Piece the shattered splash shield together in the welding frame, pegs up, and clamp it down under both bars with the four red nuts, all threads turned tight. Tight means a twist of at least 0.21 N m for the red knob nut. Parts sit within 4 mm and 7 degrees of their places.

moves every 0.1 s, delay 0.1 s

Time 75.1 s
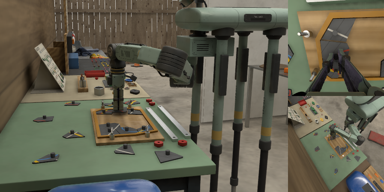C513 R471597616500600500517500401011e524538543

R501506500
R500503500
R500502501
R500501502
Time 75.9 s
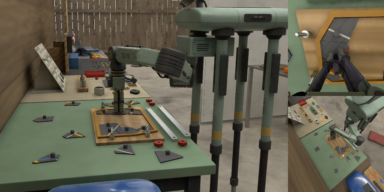C513 R471600617500600500517500402011e523539543

R500501500500500500515
R500501500500500500514
hold
hold
hold
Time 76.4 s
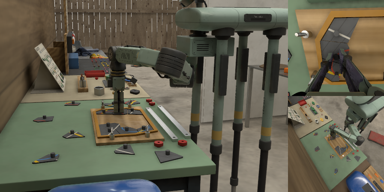C513 R471600617500600500517500402022e523539543

hold
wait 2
R500491500
R500481500
R501474503
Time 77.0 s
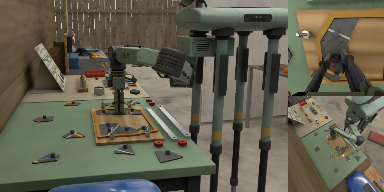C513 R471598617500600500517500402026e524538543

R501472509500501500500e496485507
R502480524500504500500e483483511
R504491538500507500500e467487515
R506497549500509499500e448498519
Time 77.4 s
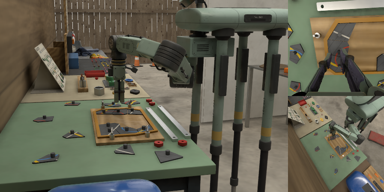C513 R472588622499600500515500401026e521533546

R507500556500509499500e439501527
R507501559500510500500e435504535
R507500559500510500500e440499542
R507500558501510500500e444502547
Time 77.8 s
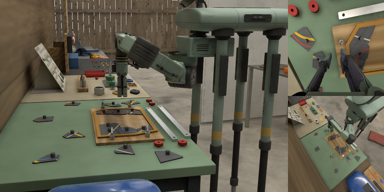C513 R475587645500600499501499400026e496532558

R506501553501509500500e451506547
R505504542501507500500
R504507529501505500500
R502510515
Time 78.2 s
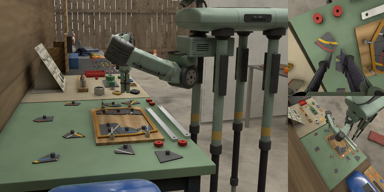C513 R477588668500600499488499401026e475532578

R500511505501501500500
R500508501
hold
hold
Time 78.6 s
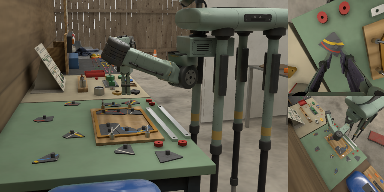C513 R478592672500600500485500401026e472533582

hold
R503507499
R507514498
R509518498
